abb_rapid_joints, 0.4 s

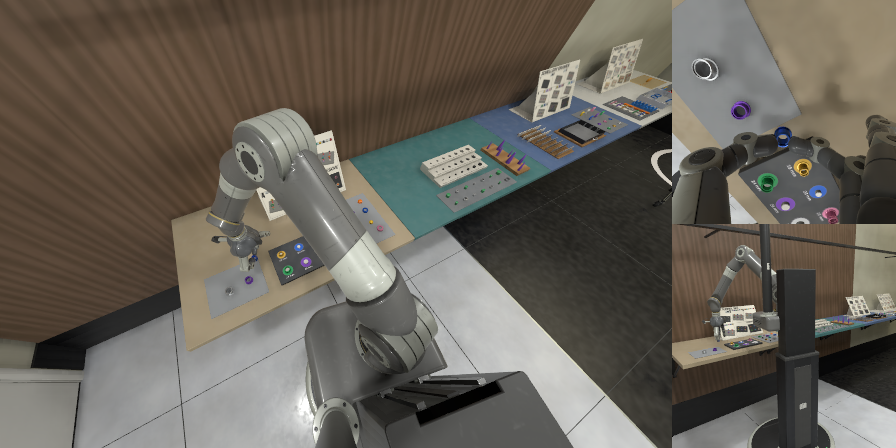R joints -27 44 14 104 -29 39 63, 486 337 70, 2 0 -100, 94 -33 2, 12, tips 0 -20 158, 30 111 168, 0 15 160, -30 110 168. Torso joints 863. Base. Camera 10 137 871, 55 -16 -82, -28 -96 0
MoveAbsJ [-27.4,43.8,14.3,104.4,-29.4,38.6,63.5], vmax, fine, tool0;
g_MoveTo 11.8;
Set_thumb [0.0,-19.7,157.9];
Set_index [30.3,110.6,168.1];
Set_middle [0.0,15.4,159.9];
Set_ring [-30.3,110.4,168.4];
Set_torso [862.5];
Set_base [0.0,0.0,0.0];

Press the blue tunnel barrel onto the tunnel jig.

MoveAbsJ [-17.0,40.5,15.0,111.6,-29.9,34.6,57.4], vmax, fine, tool0;
g_MoveTo 0.0;
Set_thumb [0.0,-14.3,155.2];
Set_index [30.3,99.3,174.8];
Set_middle [0.0,8.0,156.2];
Set_ring [-30.3,102.9,172.4];
